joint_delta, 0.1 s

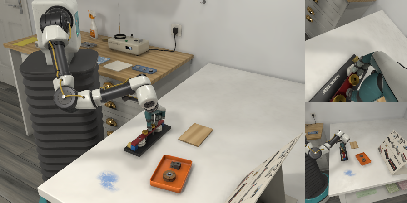R joints 9 40 99 74 -87 -60, 416 -338 62, 0 0 -100, 36 93 0, 39, tips 15 20 125, 24 74 125, 6 74 125, -10 40 66, -21 39 60. Torso joints 443. Base. Camera 364 -1542 825, 4 88 -47, 100 -4 1

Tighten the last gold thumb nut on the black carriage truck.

R583452417497346319501t500500500i500500500m500500500r500500499l500500500 B500500500
